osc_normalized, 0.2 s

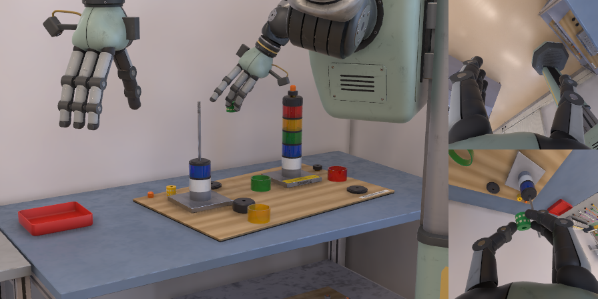R 477 -347 275, 52 11 -85, -4 99 11, 21, tips 0 -19 144, 23 12 144, 0 20 147, -23 78 145. L 338 445 406, 0 0 -100, 0 -100 0, 126, tips 0 76 145, 23 -74 147, 0 -74 147, -23 -74 147. Base. Camera -246 1357 608, 39 -89 -24, -92 -40 0

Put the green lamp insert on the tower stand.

[0.214, 0.125, 0.155, -0.005, 0.000, -0.111, 0.89, 0.000, 0.000, 0.000, 0.000, 0.000, 0.000, 0.000, 0.000, 0.000, 0.000, 0.000, 0.000, 0.000, 0.000, 0.000, 0.000, 0.000, 0.000, -1.00, 0.000, 0.000, 0.000, 0.000, 0.000, 0.000, 0.000, 0.000, 0.000, 0.000, 0.000, 0.000, 0.000, 0.000, 0.000]
